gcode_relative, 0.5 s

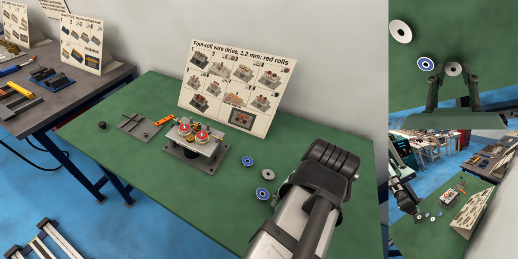R 619 -110 38, 0 0 -100, -33 -95 0, 39. Base. Camera 343 -3 546, 58 37 -72, 52 -85 -2

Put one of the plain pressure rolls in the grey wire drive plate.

G91 G1 X30.6 Y81.5 Z70.0 A0.1 B-0.1 C-5.5 S29.1
